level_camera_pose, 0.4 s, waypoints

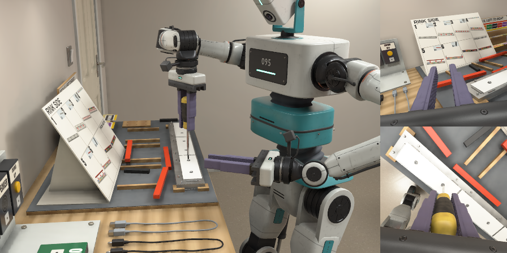R -14 375 1291, -1 100 0, -61 -1 79, 29. L 49 401 1045, -94 0 34, 34 0 94, 24. Base. Camera 531, 0 28 96, 100 1 0
R496594573499600500439499579029 L512600511406500534534500594024 B500500500

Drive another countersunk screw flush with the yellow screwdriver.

R497594572499600500401499513019
